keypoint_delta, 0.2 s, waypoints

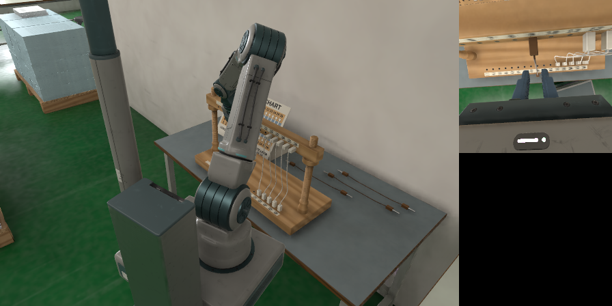R 52 644 1138, 29 92 25, 64 0 -77, 20. Base. Camera 977, 0 55 83, 100 0 0

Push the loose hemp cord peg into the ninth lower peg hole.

R479526484509496507509496507 B500500500
